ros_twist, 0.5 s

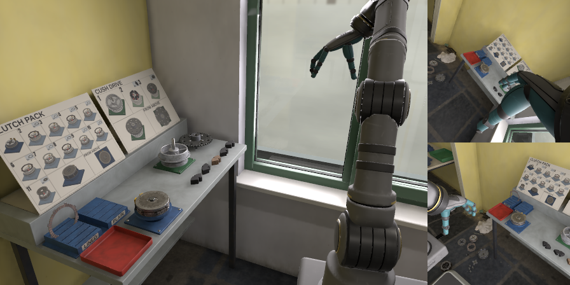R 147 -352 519, 0 0 -100, 100 0 0, 81, tips 13 -10 103, 18 89 104, 3 89 105. Base. Camera 172 580 744, 28 -86 -42, -95 -30 -2

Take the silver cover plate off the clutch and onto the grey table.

twist: {linear: {x: 0.002, y: -0.003, z: -0.001}, angular: {x: 0.00, y: 0.00, z: 0.00}}
gripper: {position: 0.081}
thumb: {thumb_x: 0.000, thumb_y: 0.000, thumb_z: 0.000}
index: {index_x: 0.000, index_y: 0.000, index_z: 0.000}
middle: {middle_x: 0.000, middle_y: 0.000, middle_z: 0.000}
cmd_vel: {linear: {x: 0.142, y: -0.238}, angular: {z: -0.191}}
